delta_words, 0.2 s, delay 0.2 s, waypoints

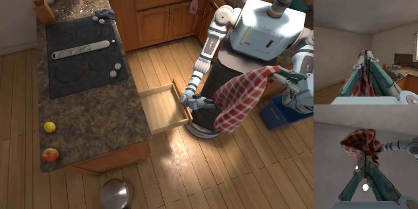R 269 732 352, 44 -75 -50, 88 24 40, 2. L 350 414 300, -92 -26 28, 29 1 96, 3. Camera 1970, 0 90 44, 100 0 0

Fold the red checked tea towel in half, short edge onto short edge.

R left 13 down 10 away 13 tipaway 8 ccw 1 tipleft 4 close 2 L left 1 away 1 close 3
